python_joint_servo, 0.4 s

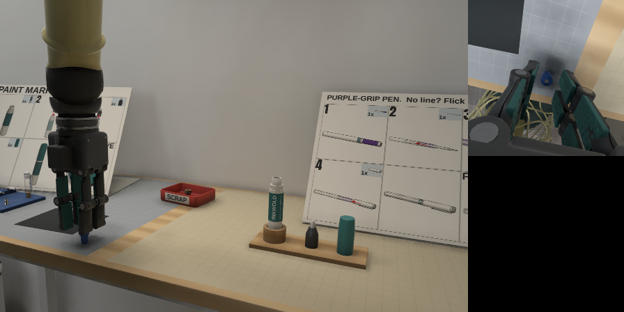R joints 150 -8 53 123 -34 -37 49, 425 184 46, 0 0 -100, 50 -86 0, 30. Torso joints 405. Camera 272 -453 269, 59 79 -18, 81 -59 2
arm.servo_j([2.610, -0.140, 0.931, 2.145, -0.586, -0.646, 0.855])
arm.gripper.move(0.030)
torso.move(0.405)

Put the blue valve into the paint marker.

arm.servo_j([2.604, -0.157, 0.920, 2.150, -0.592, -0.621, 0.860])
